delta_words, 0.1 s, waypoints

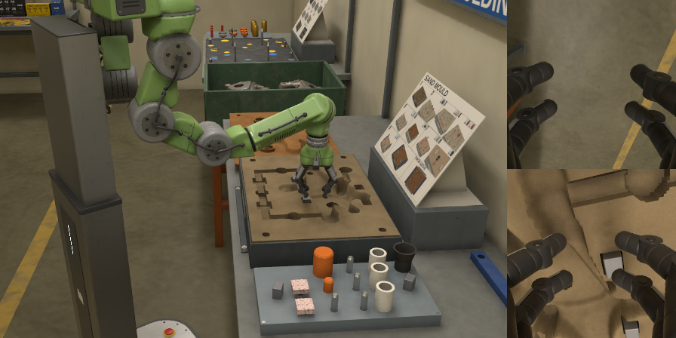R 179 751 1417, 2 100 4, -99 1 11, 39, tips 18 -28 147, 18 27 147, -18 26 146, -18 -26 146. L -508 695 1978, 0 100 0, -97 0 -26, 63, tips 18 39 147, 18 -39 147, -18 -39 147, -18 39 147. Base. Camera 891, 0 43 90, 100 0 0

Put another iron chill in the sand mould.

R right 13 down 1 near 34 tipaway 1 cw 9 open 1t500500499i500500500m500501500r500500500 L right 1t500499500i500500500m500500500r500500500 B500500500
